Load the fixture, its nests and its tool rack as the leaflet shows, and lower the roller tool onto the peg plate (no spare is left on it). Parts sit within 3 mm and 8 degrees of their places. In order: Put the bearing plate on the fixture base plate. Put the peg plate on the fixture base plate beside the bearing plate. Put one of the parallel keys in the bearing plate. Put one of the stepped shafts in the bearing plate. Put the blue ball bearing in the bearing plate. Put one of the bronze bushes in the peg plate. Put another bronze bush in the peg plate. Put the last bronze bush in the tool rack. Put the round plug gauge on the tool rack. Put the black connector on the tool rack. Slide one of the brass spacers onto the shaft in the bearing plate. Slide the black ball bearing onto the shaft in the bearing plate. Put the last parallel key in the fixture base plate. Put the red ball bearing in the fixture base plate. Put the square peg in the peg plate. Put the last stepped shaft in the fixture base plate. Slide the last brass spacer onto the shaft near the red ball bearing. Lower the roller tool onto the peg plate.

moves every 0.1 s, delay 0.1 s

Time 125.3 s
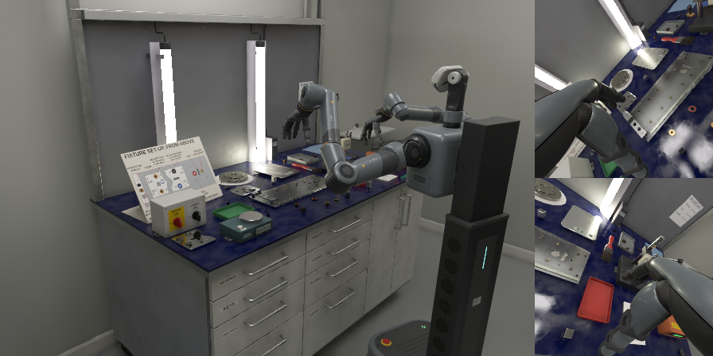C518 R627618756500600501454500589096t517487622i529606624m506607625r482607621e724592759 L533598678500600500547500412096t517513622i529394623m506393625r482393621e562611593

hold
Rt507504501i500503499m500501500
Rt537526501i501512494m500509498r500504499
Rt558556488i503527483m500525493r499513495
Rt552582468i504532476m500533487r497528485
Rt513589453i503524481m500531484r497531480
Rt485567461m500522484
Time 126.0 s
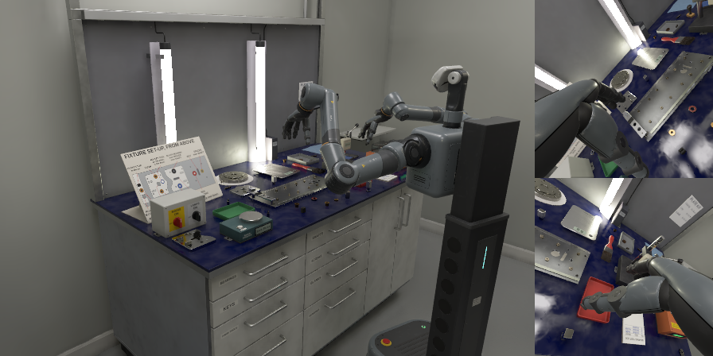C518 R627618756500600501454500589076t575536613i531627612m506630619r481620616e724592759 L533598678500600500547500412096t517513622i529394623m506393625r482393621e562611593

Rt480533481i501506494m500509492r499508493
Rt489509497i500502498m500501499r500501499
Rt496493507i498480515m500473516r501489509
Rt492479512i494444527m500428516r505450520
Rt480466511i492420521m500402482r508411499
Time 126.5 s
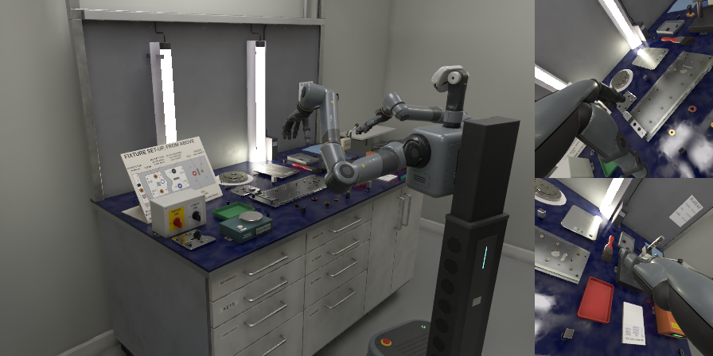C518 R627618756500600501454500589024t563598578i532635605m506644610r479639603e724592759 L533598678500600500547500412096t517513622i529394623m506393625r482393621e562611593

Rt468456502i493431507m500423455r507414461
Rt471464495m500464455r504448450
Rt480478494
Rt490491494i500496499m500499493
Rt490495494r500500494
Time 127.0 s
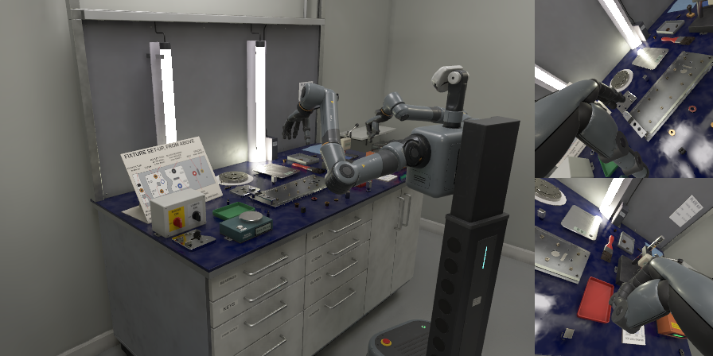C518 R627618756500600501454500589000t535550587i523544622m506544577r487540573e724592759 L533598678500600500547500412096t517513622i529394623m506393625r482393621e562611593

Rt491495495i501507502 B499500503
Rt491496496 B497500511
Rt491496495i501510504 B493500522
Rt491496496i501511505 L500500498 B490500534
R499499497t492496494 L500500496 B487499544
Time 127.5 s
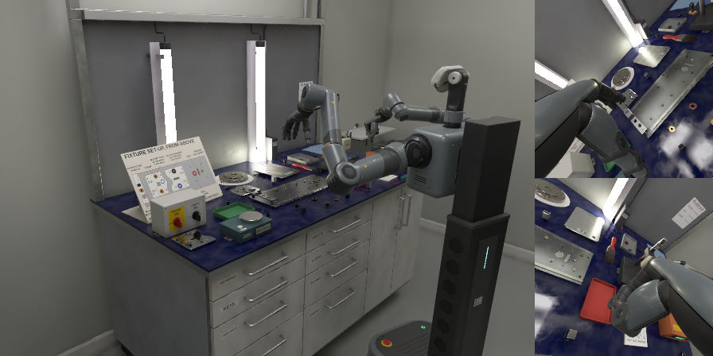C518 R625619754500600500451500587000t535547587i522533617m506544575r487540567e722592759 L533598673500600499550500413096t517513622i529394623m506393625r482393621e564611588

Rt492495496 B484499554
Rt492495494i501513506 L500499498 B481499561
Rt492494495 B480499566
R501499499t493495494 B478498572
Rt497499497i500505503 B476498577
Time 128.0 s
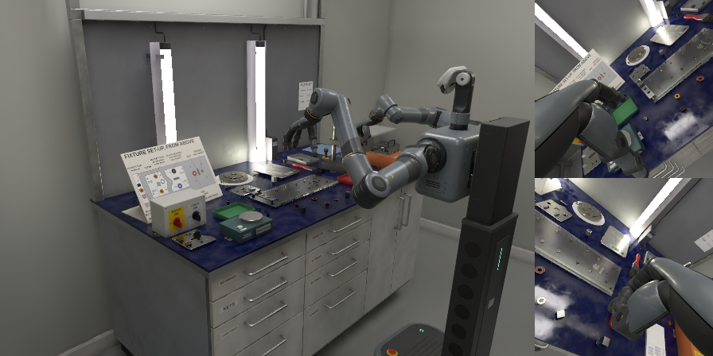C518 R608618732500600501435500576000t530542583i523542621m506544575r487540567e702592757 L534598634500600500566500425096t517513622i529394623m506393625r482393621e582611558

Rt498501499i500502501 L501500499 B475498580
L501500498 B475498579
Rt498501499 B476498580
Rt499501499i500499500 B476498577
Rt499501499 B477498574
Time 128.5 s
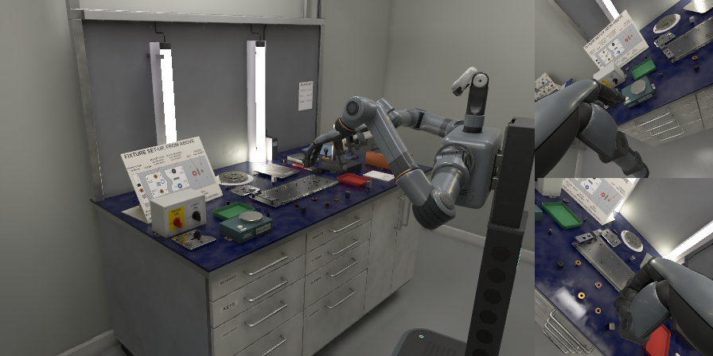C518 R592618696500600501415500553000t525542581i523547623m506544575r487540567e674592747 L550598580500600500585500447096t517513622i529394623m506393625r482393621e619612522

Rt499501499 B479498569
Rt499501499 B481498563
Ri500501500 B483499555
Rt500501499i500500501 L499500502 B485499546
B488499537
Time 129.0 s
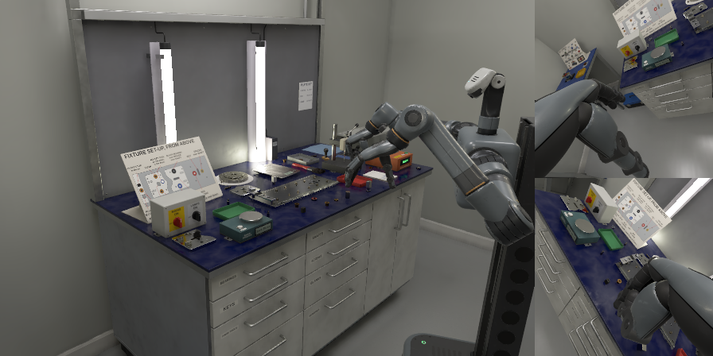C518 R588618662500600501405500530000t524543581i523546623m506544575r487540567e654592733 L576598540500600500596500471096t517513622i529394623m506393625r482393621e657612501

R500500502 L499499502 B491499528
Rt500501500i500499500 L499500502 B495499516
R499501502i500501500 L498500503 B499499507
L498500502 B504500508
Ri500499500 B511500519
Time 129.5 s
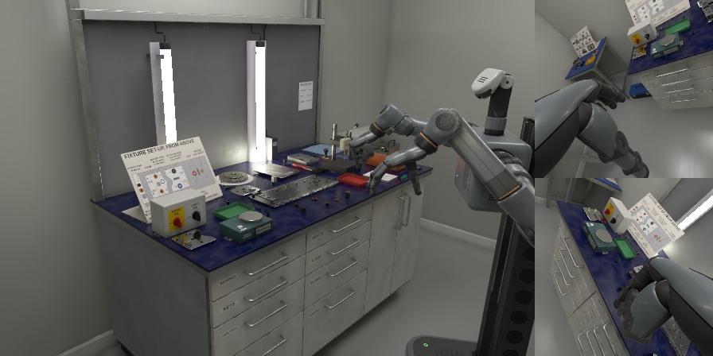C518 R588618651500600501402500522000t524544581i523547624m506544575r487540567e648592727 L587597528500600500598500479096t517513622i529394623m506393625r482393621e671611496

B519500533
L499502498 B526501546
R498501498i500501500 B532501558
R498501498i500500501 L499501498 B537502567
Ri500499500 B542503573
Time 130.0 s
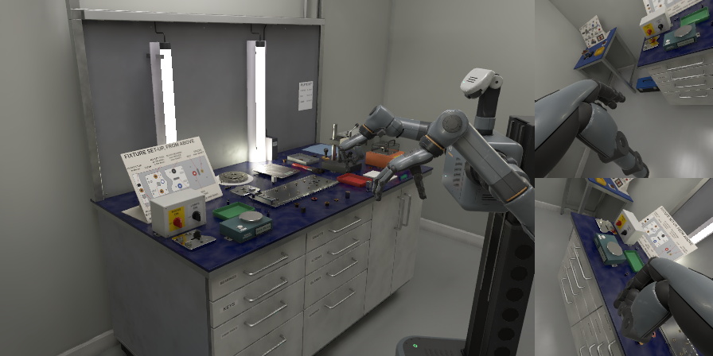C518 R575618639500600501401500510000t524544581i523547624m506544575r487540567e625592721 L588598517500600499600500491096t517513622i529394623m506393625r482393621e675611494

R500500499i500499500 B545503579
Ri500499500 B547504580
B548504582
L501500499 B547504581
B545504576
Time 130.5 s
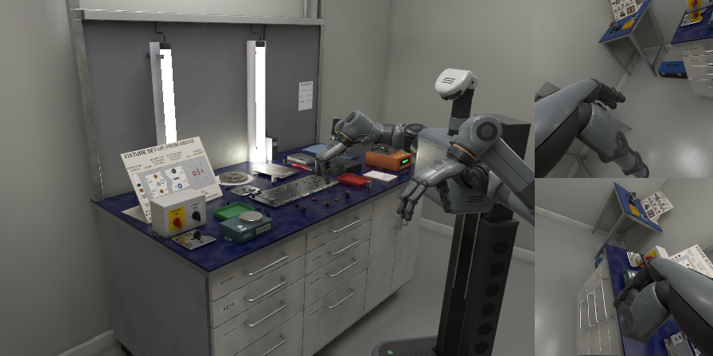C518 R550618602500600500402500483000t524544581i524547624m506544575r487540567e576592695 L597598489500600499598500519096t517513622i529394623m506393625r482393621e687612492

R501499500 B543504572
B539503564
B533503554
L500500501 B527502543
B521502532
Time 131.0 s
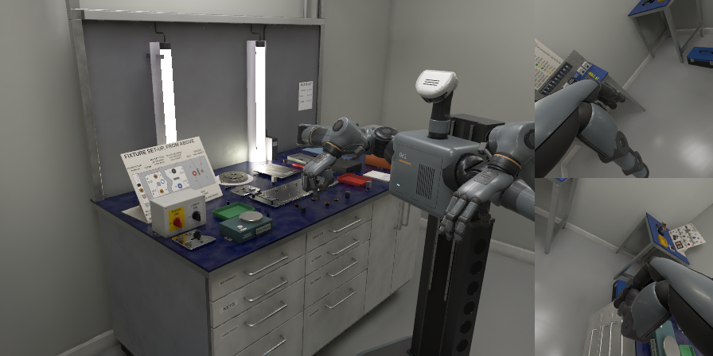C518 R537619564500600501409500458000t524544581i523547624m506544575r487540567e540592661 L612598466500600500590500543096t517513622i529394623m506393625r482393621e698612492

R501499503 B514501519
L500498502
L499498502 B505501494
B512501480
B523500465
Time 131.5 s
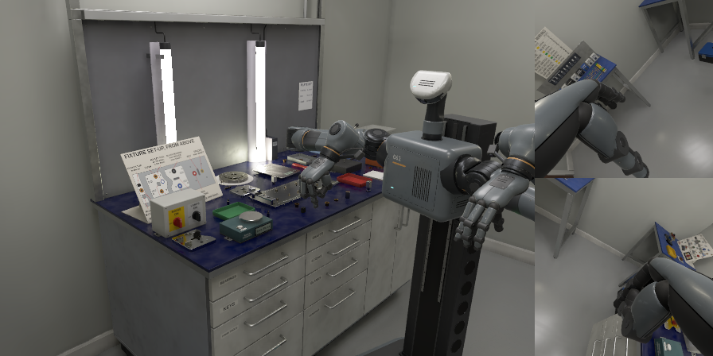C518 R535618554499600501412500453000t524544581i523547624m506544575r487540567e531592651 L615597461500600500587500548096t517513622i529394623m506393625r482393621e699611492

R495502499 L494502498 B533500449
R493503500 B540499437
L494501501 B546498427
B549497420
B551496419
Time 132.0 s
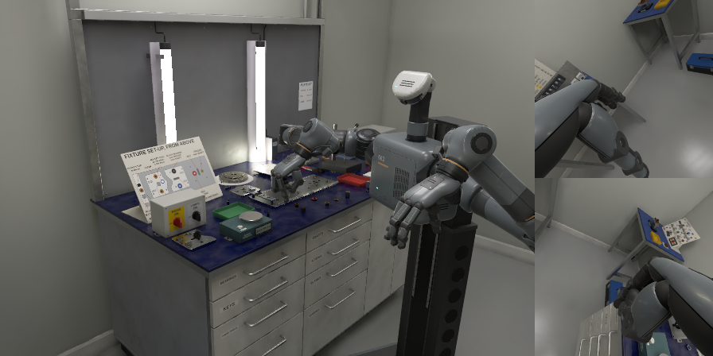C518 R510618567500600501405500468000t524544581i523547624m506544575r487540567e523592664 L573598461500600500595500533096t517513622i529394623m506393625r482393621e662611477

B550496421
B547496427
B542497436
B535498448
L504498500 B526498461
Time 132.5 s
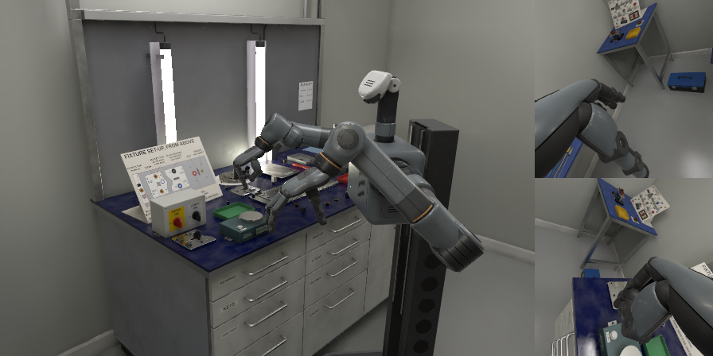C518 R480619596500600501400500495000t524544581i523547624m506544575r487540567e519592686 L512598478501600500600500506096t517513622i529394623m506393625r482393621e602611469

B516499475
R503499498 L505499498 B507499491
hold
R503498498
hold
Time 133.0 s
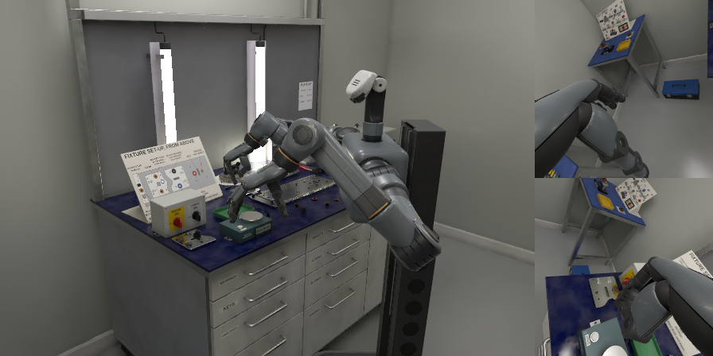C518 R473619607500600500400500503000t524544581i523547624m506544575r487540567e518592692 L495598486500600499600500498096t517513622i529394623m506393625r482393621e584611470

hold
hold
hold
hold
hold
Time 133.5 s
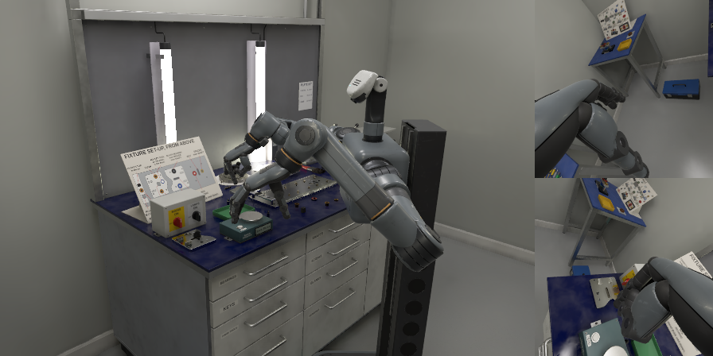C518 R473618606500600501400500503000t524544581i523547624m506544575r487540567e518592692 L496598485500600499600500498096t517513622i529394623m506393625r482393621e585611470

hold
R494506500500502502500
R487513500500503504500
R481520500500505505500
R477526500500506507500
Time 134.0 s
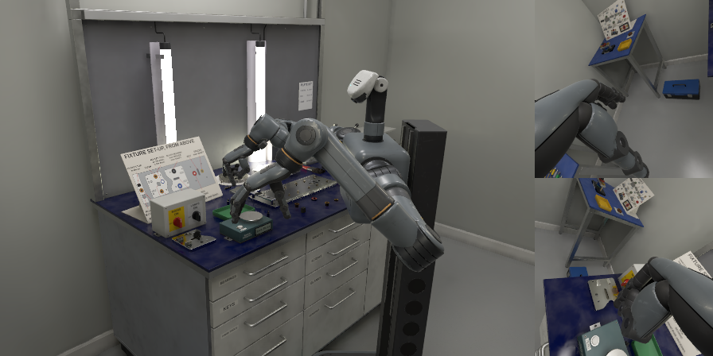C518 R471621606497600501400497505000t524544581i523547624m506544575r487540567e518593692 L496597485500600499600500498096t517513622i529394623m506393625r482393621e585611470

R473534500500507508500
R470540500501508509500
R469543501501508509500
R470544500501508509500e495520487
R471545500501508509500e495520485
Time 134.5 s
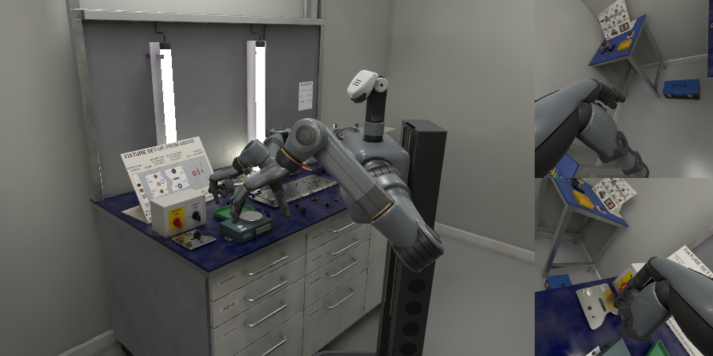C518 R456639606484599504403483517000t524544581i523547624m506544575r487540567e515602687 L496597485500600499600500498096t517513622i529394623m506393625r482393621e585611470

R473545500501507509500e495520483
R478539499501506507500
R484529500501504505500
R492516500500502503500
hold
